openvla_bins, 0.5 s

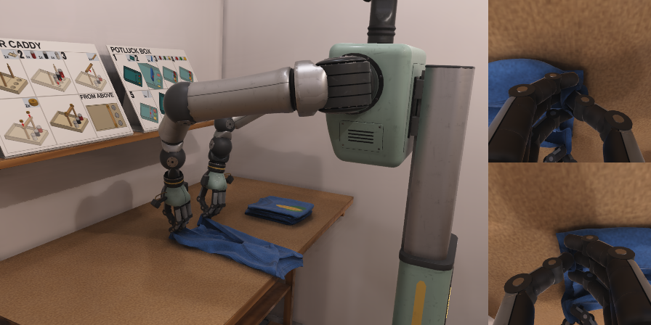R -125 171 1524, -20 97 13, 81 24 -54, 0, tips 0 -5 142, 23 3 144, 0 12 147, -23 4 144. L -214 198 1404, -2 92 40, -80 -25 54, 0, tips 0 3 143, 23 0 143, 0 -12 148, -23 1 144. Base. Camera 1363, 4 -97 -22

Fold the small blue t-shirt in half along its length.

118 134 120 125 131 131 1 128 128 128 128 128 128 128 128 128 128 128 128 133 129 141 130 126 125 0 128 128 128 128 128 128 128 128 128 128 128 128 128 128 128
